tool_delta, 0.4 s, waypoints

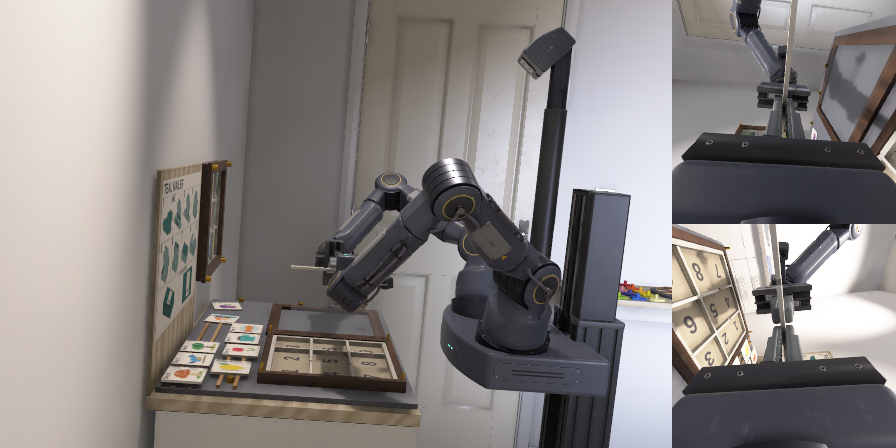R 19 295 1621, 3 -1 -100, -1 -100 1, 5. L 44 295 1603, -1 0 100, 0 100 0, 5. Base. Camera 1332, 1 11 99, 100 -8 0

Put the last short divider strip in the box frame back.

R500499500500500500519 L500500500500500500499 B500500500
